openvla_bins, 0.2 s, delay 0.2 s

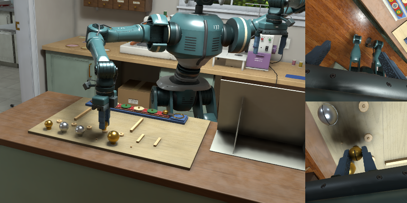R -179 84 1212, -7 94 35, 32 -31 90, 26. L 494 -215 1394, -6 93 35, -97 2 -24, 110. Base. Camera 581, 6 -93 -35

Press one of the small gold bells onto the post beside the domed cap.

151 117 154 128 128 128 1 128 128 128 128 128 128 255 128 128 128
